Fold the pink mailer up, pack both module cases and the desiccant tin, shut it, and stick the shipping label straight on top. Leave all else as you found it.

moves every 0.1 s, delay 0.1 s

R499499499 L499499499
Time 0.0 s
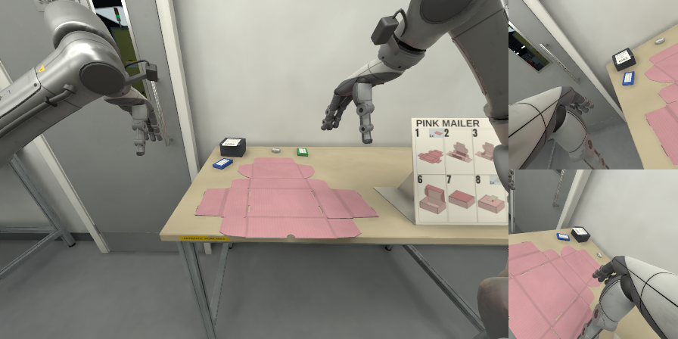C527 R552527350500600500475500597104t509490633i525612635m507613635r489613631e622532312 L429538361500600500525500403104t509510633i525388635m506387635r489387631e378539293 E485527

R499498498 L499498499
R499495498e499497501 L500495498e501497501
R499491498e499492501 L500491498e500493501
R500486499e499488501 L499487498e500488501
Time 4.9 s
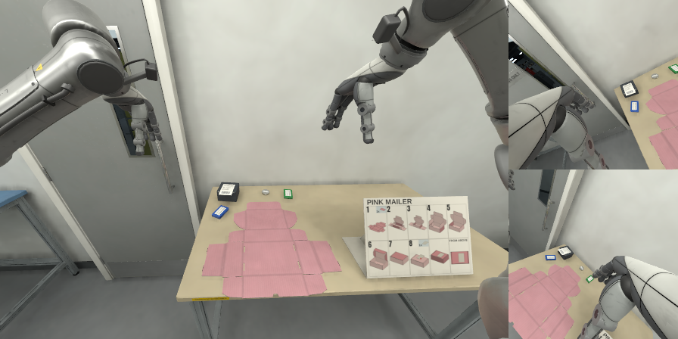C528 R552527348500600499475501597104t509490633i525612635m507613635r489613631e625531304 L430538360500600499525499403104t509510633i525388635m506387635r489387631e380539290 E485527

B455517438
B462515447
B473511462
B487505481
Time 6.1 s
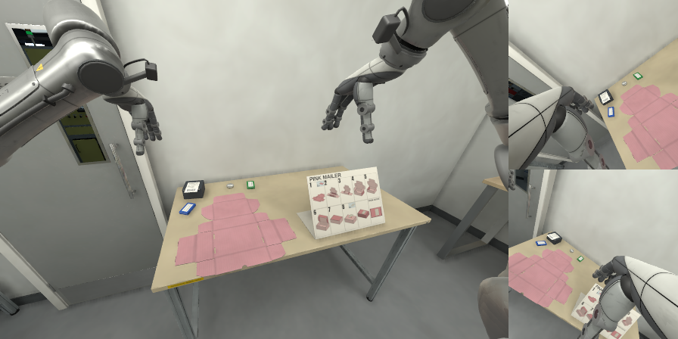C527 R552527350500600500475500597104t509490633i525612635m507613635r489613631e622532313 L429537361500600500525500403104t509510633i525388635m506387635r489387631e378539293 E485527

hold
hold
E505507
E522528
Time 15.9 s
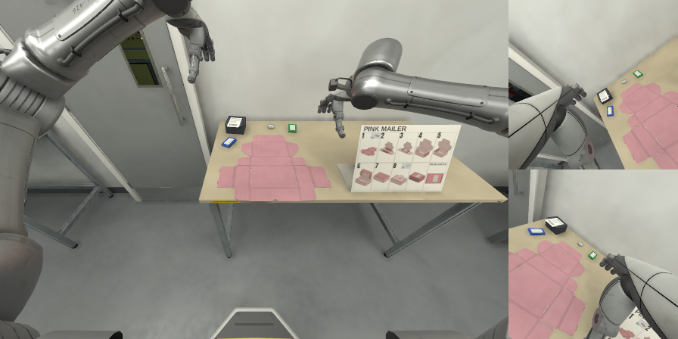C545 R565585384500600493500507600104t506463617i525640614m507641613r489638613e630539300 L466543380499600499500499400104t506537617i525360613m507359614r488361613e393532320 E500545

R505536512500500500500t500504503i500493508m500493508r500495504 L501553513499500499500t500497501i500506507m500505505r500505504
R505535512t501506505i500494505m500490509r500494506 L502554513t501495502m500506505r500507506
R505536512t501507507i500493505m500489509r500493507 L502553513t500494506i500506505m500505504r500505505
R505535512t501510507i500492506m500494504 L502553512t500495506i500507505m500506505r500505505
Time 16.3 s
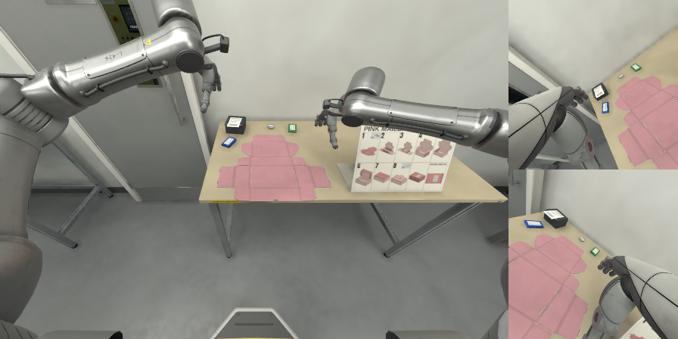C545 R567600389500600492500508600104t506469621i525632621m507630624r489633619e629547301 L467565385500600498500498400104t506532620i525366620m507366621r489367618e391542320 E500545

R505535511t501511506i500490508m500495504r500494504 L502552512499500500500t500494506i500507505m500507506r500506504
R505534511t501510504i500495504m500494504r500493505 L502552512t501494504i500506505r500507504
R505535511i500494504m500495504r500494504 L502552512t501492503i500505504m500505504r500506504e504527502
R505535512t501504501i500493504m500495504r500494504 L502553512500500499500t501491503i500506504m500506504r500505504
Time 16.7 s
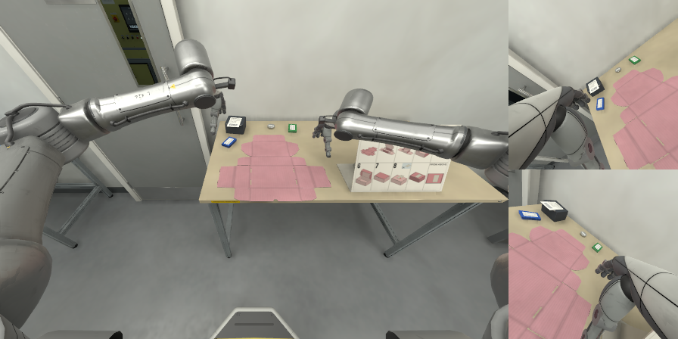C545 R570616395500600492500508600104t508482629i525622629m506623630r489624625e628555303 L468589391499600496500496400104t507522628i525375627m507374628r489375624e392554321 E500545

R505535512t501505502m500495503r500494503 L501552513t501493502i500506504m500508505r500504503
R504535512t501507504i500493503m500494503r500494504e489518509 L502552513500500500500t501493503i500506504r500505504
R504535512i500495503m500494503r500492504e488518509 L502552513500500500500t501493504i500505503m500505503r500505503
R505535512t500501501i500495503m500494503r500491503 L502552512i500507504m500505503r500506503
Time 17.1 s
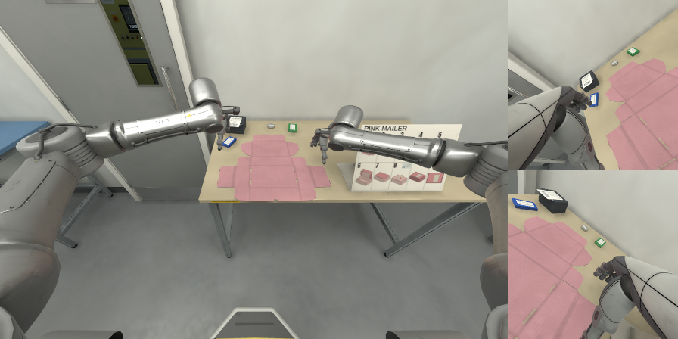C545 R572629400500600492500508600104t508488632i525615633m506616633r489617630e624563306 L469608396500600495499495400104t508514631i525381632m506382632r489381628e395565322 E500545

R505535511t500499499i500493502m500493502r500490502 L502552512500499500500t500499500i500506503m500508503r500506503
R505535511t500502501i500494501m500491501r500496501 L502552513t500501499i500507503m500505502r500506502
R505535512t501505502i500495500m500490500r500496500 L502552513500500500500t500499501i500506501m500506501r500508501
R505533512t501509502i500496500m500495500r500495500 L502552513500500499500t501495502i500505500e518527500
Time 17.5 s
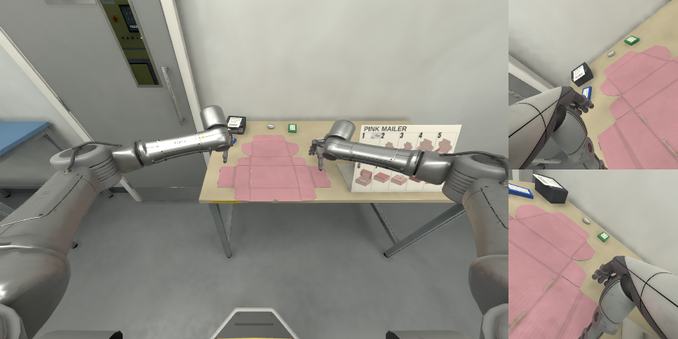C545 R574646406500600492500508600098t509491633i524606635m506604635r489607631e620572308 L470633403499600493500493400104t508512632i525391636m506390635r489391631e401577322 E500545

R503522507t502510501i500495500m500496500 L502552513500500499500t501491502i500505500m500506500r500506500e520524501
Rt500504501m500497500r500496500 L501549513t502489501i500505500m500505500r500506500
Rt499510502i500491501m500494500 L501533507t501494500i500506500m500505500r500505500
R499498498500501500500t500501499i500499500m500499500 L500512501501500500500t501496500i500504500m500504500
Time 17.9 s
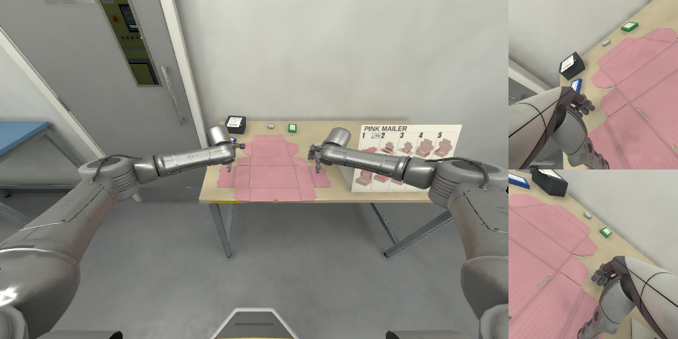C545 R575650407500600493500507600081t510502636i524598636m506599635r489602631e618576308 L471650407500600493500493400087t510501634i525399635m506397635r489398631e407586321 E500545

R499498498t500499499m500501500 Lt500491501i500505501m500504500
R499498499500500500500t500497498 Lt500498500i501500500m500501500
Rt500503500i500498500m500499500 Li500499500
Rt500515501i500491501m500496500
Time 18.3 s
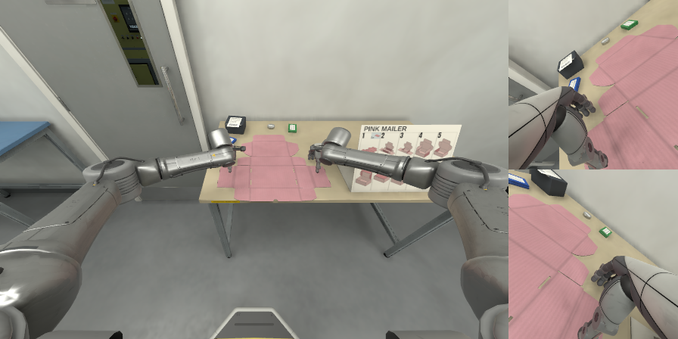C545 R575650407500600493500507600081t511502634i524599636m506600635r489602631e617576309 L471650407500600493500493400083t511498634i525399636m506399635r489398631e407586321 E500545

Rt500501500i500501500m500501500
hold
Rt499493499
L499498498
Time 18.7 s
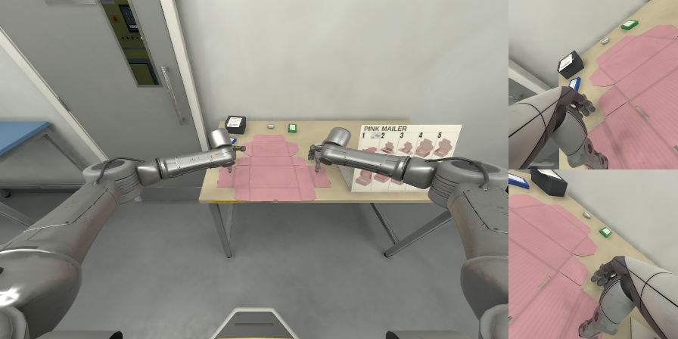C545 R575650407500600493500507600083t511502634i524601636m506601635r489602631e617576309 L471650407500600493500493400084t511499634i525399636m506399635r489398631e407586321 E500545

L499498498
hold
hold
R499506496 L499506496
R499514493 L499514493
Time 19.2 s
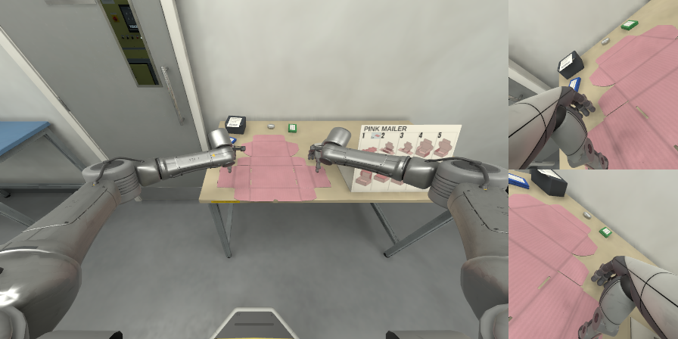C545 R575651407500600493500507600084t510501634i524601636m506601635r489602631e617576309 L471650407500600493500493400084t511499634i525399636m506399635r489398631e407587321 E500545

R499518490 L499518490
R498514489 L498515490
R496508488 L497508488
R494502486 L495502486
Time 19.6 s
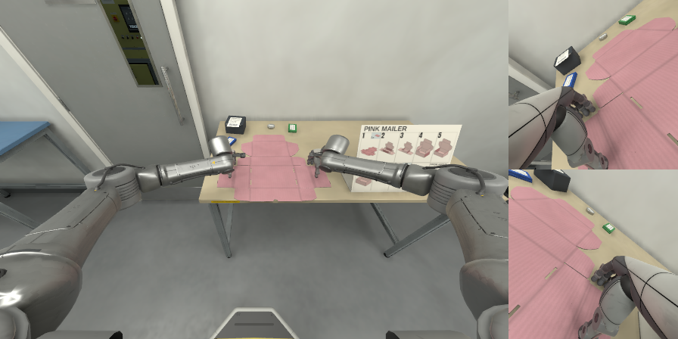C545 R574657403500600493500507600085t510501634i524601636m506603635r489602631e618580306 L470656403500600493500493400084t511499634i525399636m506398635r489398631e406591319 E500545

R488501482 L489500483
R482501479i501499500m501498501e501502498 L482500480
R478501478m501497501e500502499 L479500479
R477501478 L478500479
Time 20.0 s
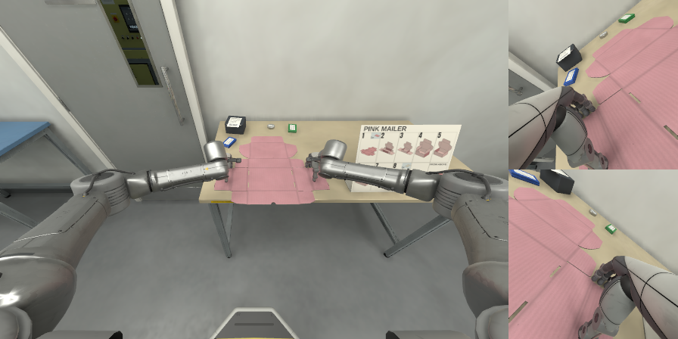C545 R569657397500600494500506600085t510501634i525602635m506603635r489602631e620581305 L465656396500600494500494400085t511499634i525398635m506398635r489398631e397592314 E500545

R478502477 L478500479e478497489
R478502478m500498500 L479501479i500501500e478495488
R478502478i500499500 L479501479m500501501
R478502477 L479500479m500502501
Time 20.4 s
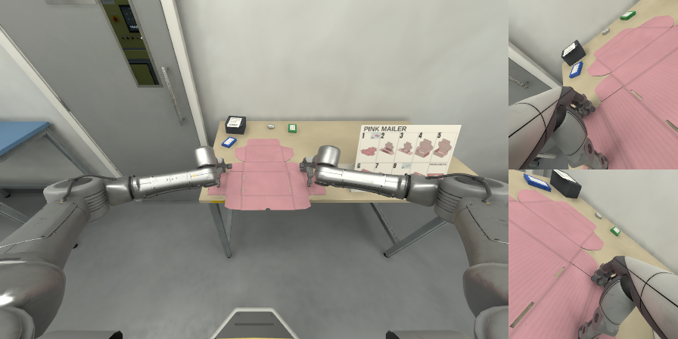C545 R560657389500600494500506600084t510501634i525601635m506601635r489602631e621583303 L456656388500600494500494400085t511499634i525399635m507397635r489398631e387591309 E500545

R478502477 L479501479i500501500
R478502478i500499500 L479501479
R478502478 L479501479i501500500
R480501479 L480501480i500499500
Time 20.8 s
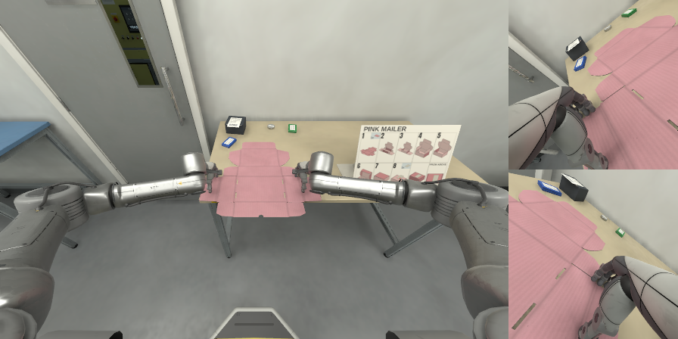C545 R551657379500600494500506600083t510501634i525601635m506600635r489602631e621586303 L447656379500600495500495400084t511499634i525399635m507398636r489398631e379590302 E500545

R487501486m501500501 L487501487m500502500
L495501494
hold
Lm499502500
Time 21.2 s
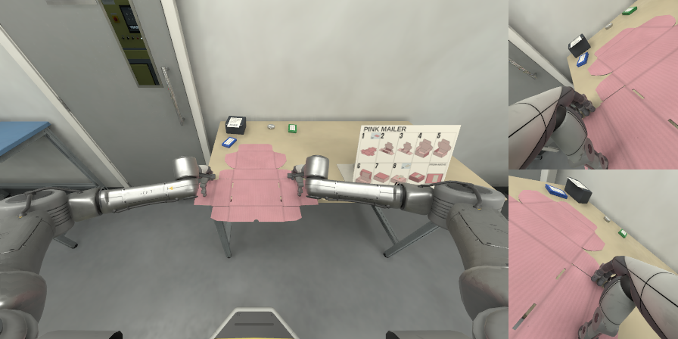C545 R549657377500600494500506600083t510501634i525601635m507600635r489602631e620587303 L445656377500600494500494400084t511499634i525399635m507399635r489398631e375589299 E500545

R499501498m500501500 L500500499
R499498501 L500496502
R498494503499499500500t500499500i500501501m500502501r500501500 L501492503500500500500t500498500i500502500m500501500r500502500
R493493503500492501500t500498500i500503501m501504501r500502500e498490507 L506490498505501499500t500496500m500501500
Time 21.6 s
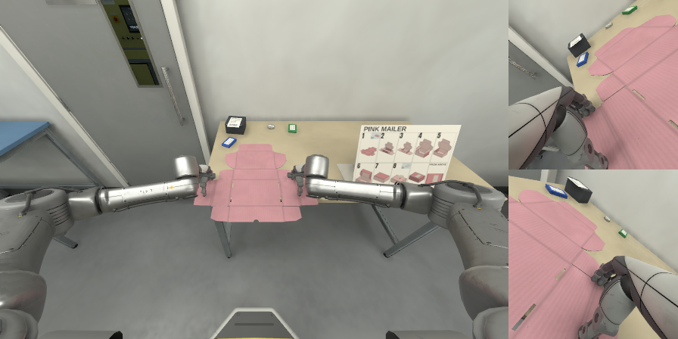C545 R548656378500600493499507600085t510500634i525602636m507602636r489602631e620586303 L445655377500600494500494400082t511498634i525400635m506400635r489399631e376589299 E500545

R488494501500485501500i500502500m500502500e499489506 L511490489511502499500t500499500m500501500
R486496498500481501500 L514491483515503499500
R486496498501480501500t500497500i500503499m500502499r500503500 L515492482516503499500t500499500i500502500m500502500r500502500
R487497499501480501500 L515493482516503498500t500496500i500501500m500501500e498518485
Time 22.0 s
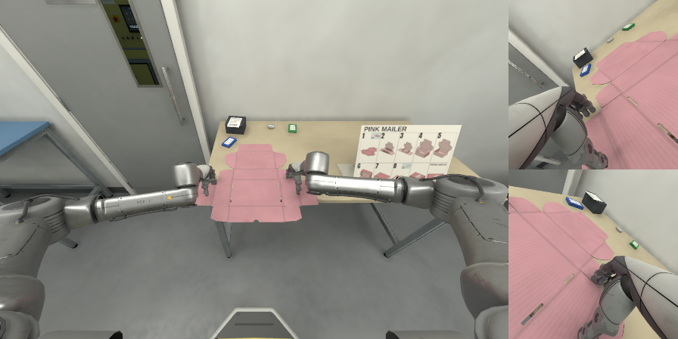C545 R543654378501600494472506596091t510497634i525605635m507605635r489605631e620583305 L451651373502599515496515401079t511496634i525402635m506401635r489401631e373594294 E500545

R487498499501480501500i500502500m500502500 L515493483516503498500t500491500i500504500m500502500r500502500
R486498499501480501500 L515493483516503498500t500500501i500501500
R485497499501480501500t500499500i500501500m500502500r500502500 L516493483515503498500t500501500i500501500r500502500
R485497499501481501500t500498500i500502500m500502500 L515493483515503499500i500501500m500502500r500502500
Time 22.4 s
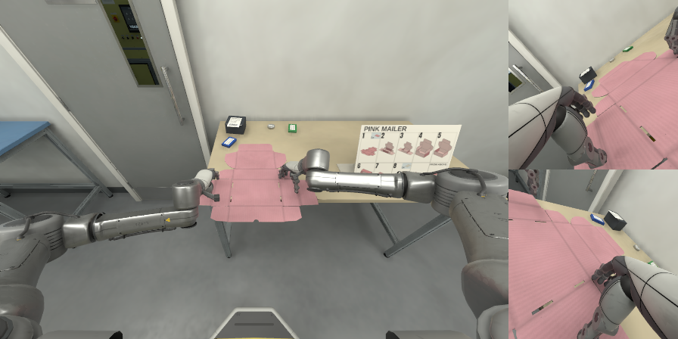C545 R538654378502600495449505586094t510496634i525606635m507606635r489607631e619579307 L456648367505594533493533406074t511494634i525403635m506403635r489402631e373601287 E500545

R485497499501481501500r500502500 L515493483516503499500
R486498498501481501500e491482513 L516494483516503498500
R486497499501480501500t500499500i500501500m500502500r500502500e489479515 L516494483516503498500t500498500i500502500m500501500r500502500
R486496499500480501500t500498500i500502500m500503500r500503500e487480515 L517494481516503498500t500496500e506519485
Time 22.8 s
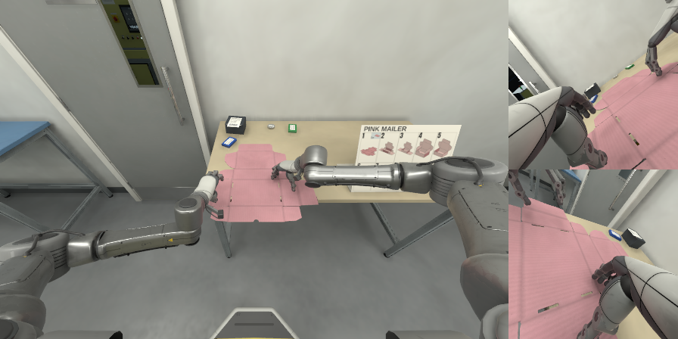C545 R532653378502600497428503569098t509494634i525608635m507608635r489609631e616572312 L462645362508585552490553416072t511493634i524405635m506404635r489404631e375610280 E500545

R486497498500480501500r500502500e485481515 L519495477516504499500t500491500i500505500m500503500e508519486
R485497498501480501500e483480516 L523497472514503499500t500498500i500501500m500501500e511521485
R485497498501481501500t500499500i500501500m500501500r500501500e481482516 L527500467512503499500t500503500m500501500e515524485
R485497499500481501500t500498500i500502500m500502500r500503500e479486515 L528503464508502499500e517524487
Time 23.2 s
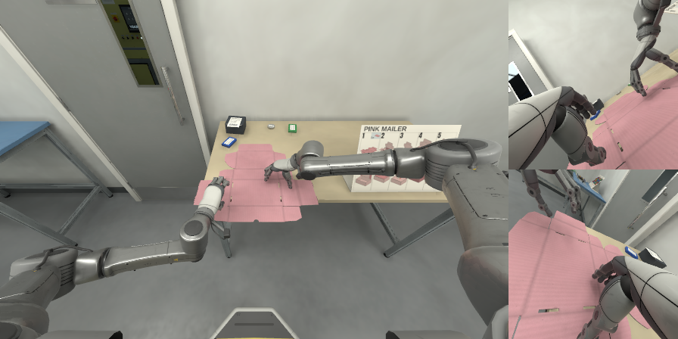C545 R526653378501600499411502546103t509492634i525611635m507611635r489611631e610565318 L471643352511573568488568428066t512489634i525407635m506406635r489405631e379619274 E500545

R484498497500480500500r500502500 L528506463e519524488
R479498495501480500500t500499500 L527507463e521523488
R473499493501481501500t500499500 L527508464e522522488
R466504487500487500500 L526513469e522521489
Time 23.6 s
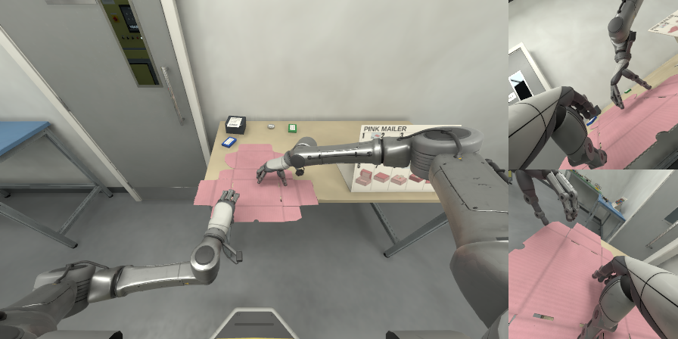C545 R517652377500600500402500520104t509490633i525610636m507612635r489613631e602564323 L482646337512571570487571431069t512492634i525407635m506406635r489405631e387628268 E500545

R461509484500493500500 L523520478e521518491
R472515487500497500500i500502499 L514528496e515510498
R487518494 L505531514e509503505
R498514498 L501520526e504497513
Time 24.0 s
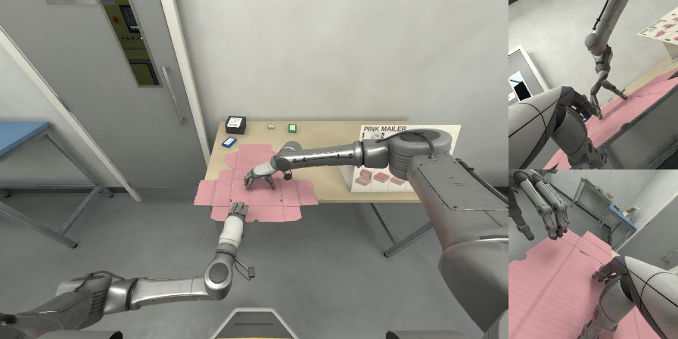C545 R506657373499600500401499513103t509490633i525608636m507610635r489613631e595568326 L489658337512571570487571431069t512492634i525407635m506406635r489406631e394633267 E500545

Ri500504499 L500503529e503494518
Ri500505498m499503501 L500483522e500493517
Ri500505498 L499470511e498493513
L499463507e498493512
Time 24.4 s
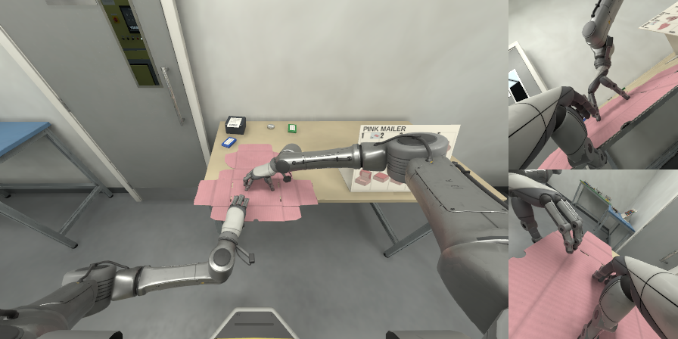C545 R505658373498600501401498513104t509490633i525610636m507611634r489613631e595569326 L489651344512571569487570430072t511495634i525407635m506406635r489406631e393631273 E500545

Ri500504499m499503502 L499464512t501497500e499492515
Rm499504502 L500469520t501495501e501490519
Ri500504498 L500475527e502489521
Ri500501500m499504501 L499483533t501491501e503488522
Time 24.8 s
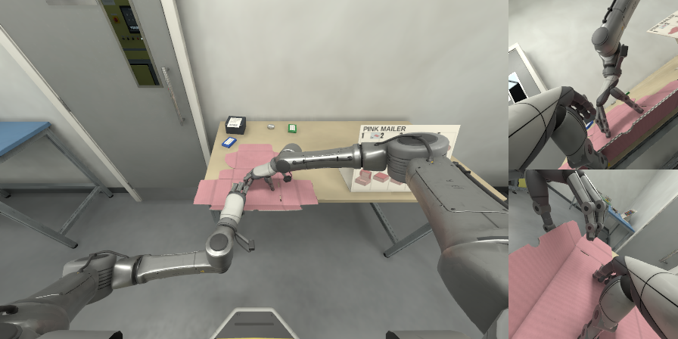C545 R505658374498600501401498513104t509490633i524611635m506613635r489613631e595569326 L489640353512571569487570430078t510500633i525407635m506406635r489406631e394627279 E500545

L499493535t502487501e503489521
L500504536t502486501e505492517
L500511533t502487500e506495513
L500510521t502488500e504497508
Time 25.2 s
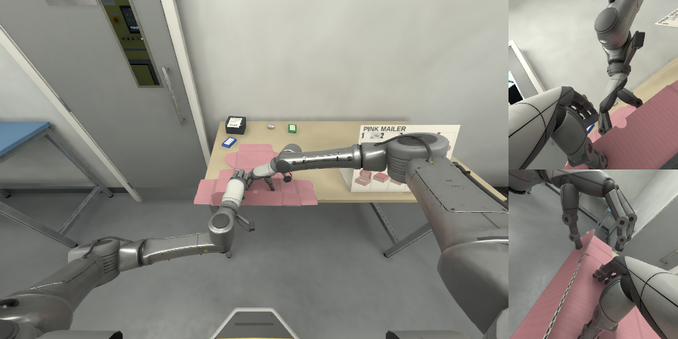C545 R505658374498600501401497513104t509490633i525612635m506614635r489613631e595569326 L489641366512571569487570430070t512492634i525407635m506406635r489406631e395624286 E500545

Lt502489500
Rm500501501 L499502502
hold
Lt501496500
Lt501497500
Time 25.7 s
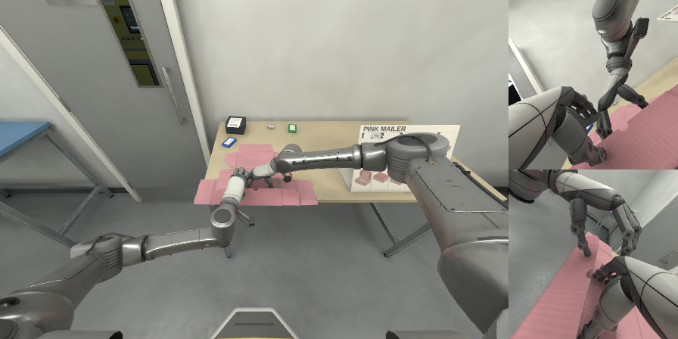C545 R505658374498600501401498513104t509490633i525612635m506614635r489613631e595569326 L489641367512571569487570430065t512488634i525407635m506406635r489406631e395624287 E500545

Rm501500501 L499501499t500498500
L500496489
L500490478t500499500
L500492470t500501500e495505489
Rm500500501 L499498468t500503500e496506486
